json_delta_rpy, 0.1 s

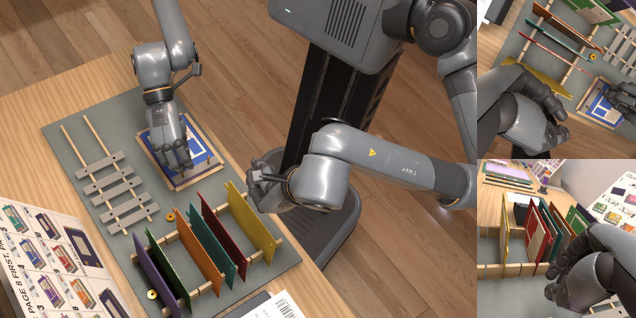R 434 -88 120, -7 38 -92, 78 60 19, 3, tips 17 38 123, 25 58 125, 6 57 124, -13 40 66. L 432 85 257, -50 -79 -36, -34 -20 92, 5, tips 17 -36 124, 24 -58 124, 6 -58 124, -14 -58 121. Camera 903 357 1091, -47 -31 -83, -63 77 6

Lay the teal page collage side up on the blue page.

{"right": {"position": {"x": 3.6, "y": 1.8, "z": 2.7}, "rotation": {"roll": 1.4, "pitch": 1.0, "yaw": -3.4}, "grip": 0.06}}
